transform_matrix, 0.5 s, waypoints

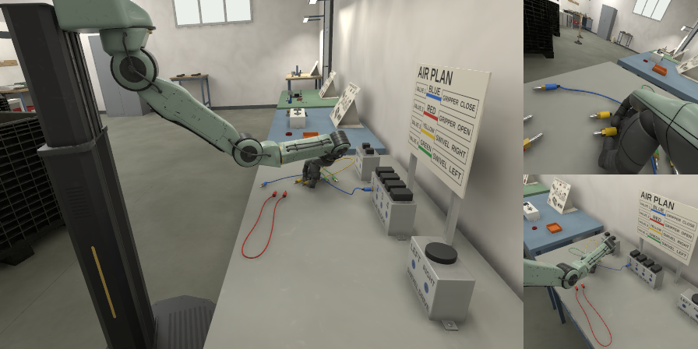R 651 124 797, -27 3 -96, 10 99 0, 12, tips 22 34 128, 23 79 130, 8 53 90, -13 48 80. Base. Camera 200 -975 1343, 21 90 -38, 97 -25 -5
matrix: -0.957 0.105 -0.272 0.651 0.101 0.994 0.027 0.124 0.273 -0.002 -0.962 0.797; gripper: 0.012; thumb: 0.022 0.034 0.128; index: 0.023 0.079 0.130; middle: 0.008 0.053 0.090; ring: -0.013 0.048 0.080
base: 0.000 0.000 0.000

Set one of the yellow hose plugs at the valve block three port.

matrix: -0.956 0.104 -0.273 0.649 0.101 0.995 0.027 0.125 0.275 -0.002 -0.962 0.795; gripper: 0.003; thumb: 0.023 0.039 0.128; index: 0.025 0.071 0.130
